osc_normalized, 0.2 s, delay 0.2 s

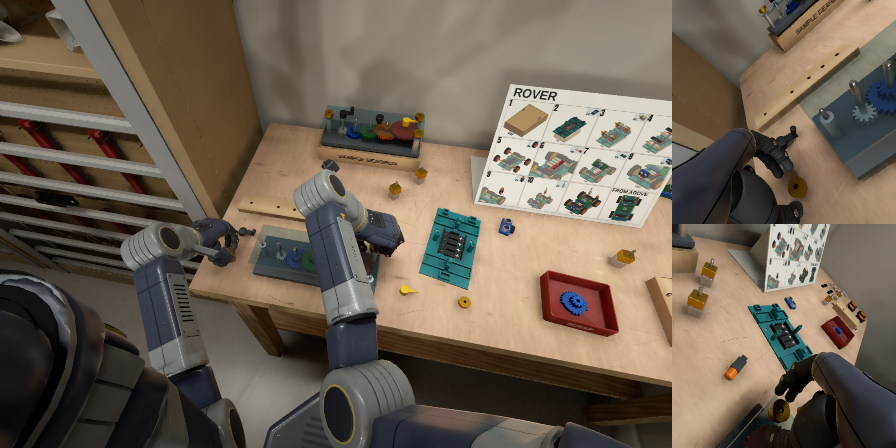R 475 7 82, 0 0 -100, 34 -94 0, 33, tips 15 23 124, 24 71 125, 6 72 125, -10 40 62, -21 39 57. L 412 346 33, 0 0 -100, -100 1 0, 34, tips 15 -23 125, 24 -71 125, 6 -72 126, -10 -40 66, -21 -39 60. Base. Head 12 55. Camera 103 17 685, 56 12 -82, 21 -98 0

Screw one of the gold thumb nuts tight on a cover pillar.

[0.002, -0.001, 0.001, -0.002, 0.004, 0.451, 0.30, 0.000, 0.000, 0.000, 0.000, 0.000, 0.000, 0.007, -0.003, 0.000, 0.000, 0.001, 0.006, 0.000, 0.000, 0.000, 0.000, 0.000, 0.000, 0.000, 0.000, 0.000, 0.29, 0.000, 0.000, 0.000, 0.000, 0.000, 0.000, 0.000, 0.000, 0.000, 0.000, 0.000, 0.000, 0.000, 0.000, 0.000, 0.000, 0.000, 0.000, 0.000, 0.000]
